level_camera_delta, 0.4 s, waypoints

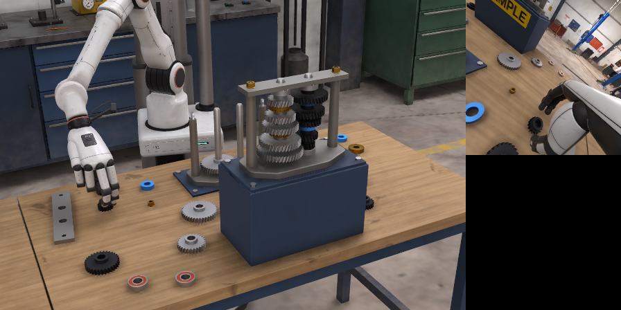R -384 829 1525, 0 100 0, 48 0 -88, 63, tips 21 24 176, 34 108 178, 9 108 178, -14 57 94, -31 56 85. Base. Camera 1676, -1 43 91, 100 2 0

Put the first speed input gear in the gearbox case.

R501525500500500500501t500500500i500500500m500500500r500500500l500500500 B500500500
